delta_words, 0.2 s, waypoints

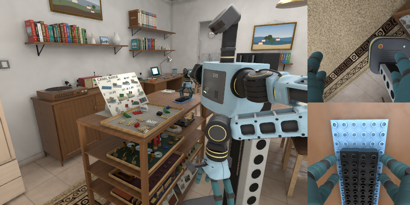R 293 383 1554, -3 100 3, 76 4 -65, 69, tips 19 -43 131, 19 43 131, -19 43 131, -19 -43 132. L 175 422 436, 0 100 0, -20 0 98, 112, tips 19 66 131, 19 -66 131, -19 -66 131, -19 66 131. Base. Camera 421, 0 27 96, 100 2 0

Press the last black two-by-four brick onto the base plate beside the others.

R right 4 up 14 near 3 tipnear 1 tipright 1 open 1t500500500i500501500m500500500r500500500 L right 0 B500500500
